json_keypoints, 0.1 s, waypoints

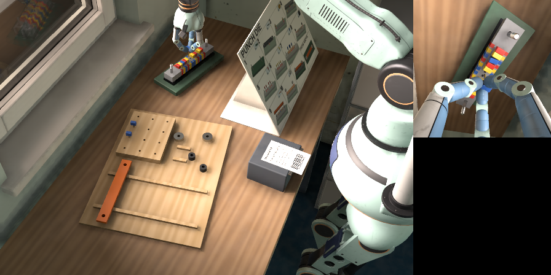R 630 -200 108, -1 0 -100, 96 -30 -1, 5, tips 0 -8 146, 10 6 146, -11 6 146. Base. Camera 85 963 1149, 25 -61 -75, -92 -40 1
{"arm": {"points": [631.0, -200.6, 227.9, 618.3, -196.6, 107.9, 642.2, -204.0, 107.8], "thumb": [0.0, -7.7, 145.6], "index": [10.1, 6.1, 145.8], "middle": [-10.5, 5.8, 146.3]}, "base": [0.0, 0.0, 0.000]}

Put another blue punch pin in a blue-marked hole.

{"arm": {"points": [630.7, -198.7, 220.5, 620.5, -195.4, 100.5, 639.6, -201.4, 100.4], "thumb": [0.0, -6.2, 145.1], "index": [2.2, 4.6, 142.0], "middle": [-2.9, 2.9, 142.8]}, "base": [-0.3, -0.1, 0.000]}
